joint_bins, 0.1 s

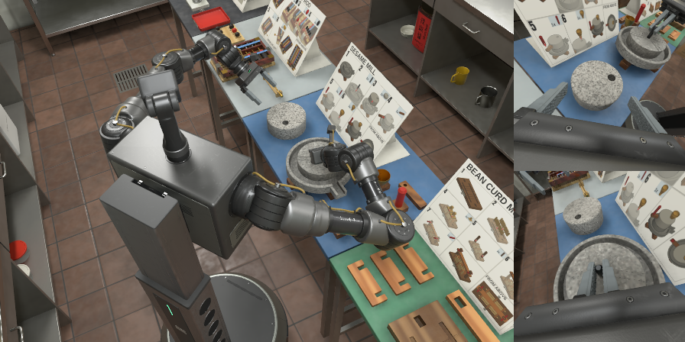R joints 43 49 -39 128 -64 -28 -87, 517 -185 136, 54 54 -64, 71 -70 0, 13. L joints 84 22 -87 44 -63 43 -149, 685 138 148, 1 -79 -61, -100 -1 0, 110. Torso joints 734. Base. Camera -490 -655 1370, 51 38 -77, 52 -85 -8

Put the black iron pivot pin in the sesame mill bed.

126 128 128 127 130 128 125 0 128 128 128 128 128 128 128 255 128 128 128 128
